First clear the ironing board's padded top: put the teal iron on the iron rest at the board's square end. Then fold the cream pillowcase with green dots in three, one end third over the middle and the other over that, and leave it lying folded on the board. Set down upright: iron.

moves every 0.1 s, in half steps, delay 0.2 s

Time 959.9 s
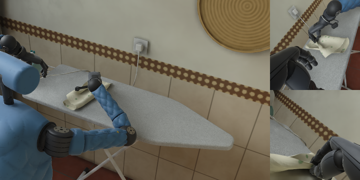C534 R466749632496587549492450586000t514539624i524550625m506552625r487548621e515747529 L398723605500600500413500451060t517491623i527415624m506415624r484415621e299683603

R495472490487480491500
R494472489485478490500
R495468485484476488500
R496464480484476488500
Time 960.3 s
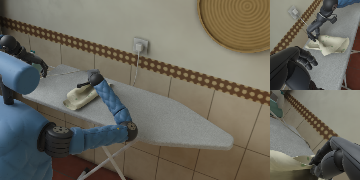C534 R465746631495591542479458588000t513540624i524549624m506552625r487548621e516742530 L398723605500600500413500451060t517491623i527415624m506415624r484415621e299683603

R497462476485476487500
R497460476485474487500
R500462476484474488500
R501468477484476488500
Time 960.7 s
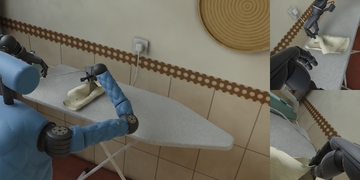C534 R464739626498595530459472587000t512540623i524548624m506553626r487548621e516733533 L398723605500600500413500451060t517491623i527415624m506415624r484415621e299683603

R501472480484476488500
R500474482484474488500
R500476482484474488500
R502478483485476487500m500488494
